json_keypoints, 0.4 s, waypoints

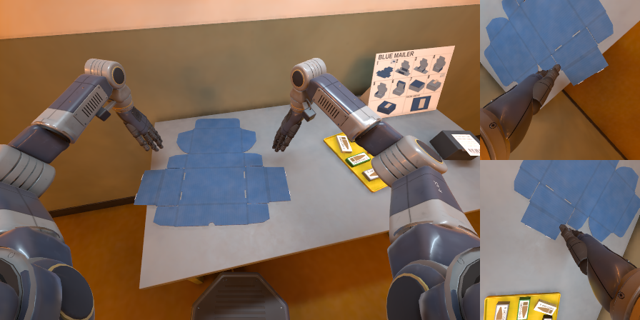R 563 -219 166, -6 -64 -77, 7 76 -64, 28, tips 55 104 75, 26 141 100, 4 153 102, -18 145 98, -39 121 88. L 564 392 166, -5 64 -77, -7 76 64, 28, tips 56 -104 74, 26 -139 102, 5 -153 102, -17 -145 97, -39 -121 88. Base. Head 0 53. Camera 109 1 654, 60 0 -80, 0 -100 0
{"right": {"points": [569.6, -142.5, 257.4, 561.3, -237.8, 181.1, 564.6, -201.0, 150.0], "thumb": [55.4, 104.0, 74.5], "index": [26.2, 141.0, 100.2], "middle": [4.1, 153.4, 102.1], "ring": [-17.5, 144.6, 97.8], "little": [-39.3, 120.6, 88.2]}, "left": {"points": [570.3, 314.8, 258.2, 562.7, 409.8, 181.6, 565.8, 373.5, 151.0], "thumb": [55.7, -103.8, 74.4], "index": [26.2, -139.4, 101.9], "middle": [4.6, -153.3, 102.0], "ring": [-17.3, -145.0, 97.3], "little": [-39.3, -120.6, 88.2]}, "base": [0.0, 0.0, 0.000], "head": [0.001, 0.920]}

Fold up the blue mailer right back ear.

{"right": {"points": [583.4, -142.3, 197.6, 577.1, -232.9, 115.6, 579.6, -194.2, 86.8], "thumb": [55.4, 104.4, 74.6], "index": [26.4, 143.8, 96.5], "middle": [4.0, 153.4, 102.2], "ring": [-17.6, 144.6, 97.9], "little": [-40.4, 122.4, 85.7]}, "left": {"points": [571.9, 345.3, 199.0, 562.6, 435.2, 116.5, 566.9, 396.6, 88.0], "thumb": [55.8, -103.9, 74.4], "index": [26.6, -142.3, 98.1], "middle": [4.7, -153.3, 101.9], "ring": [-17.2, -145.1, 97.1], "little": [-40.3, -122.4, 85.7]}, "base": [0.1, 0.2, 0.000]}
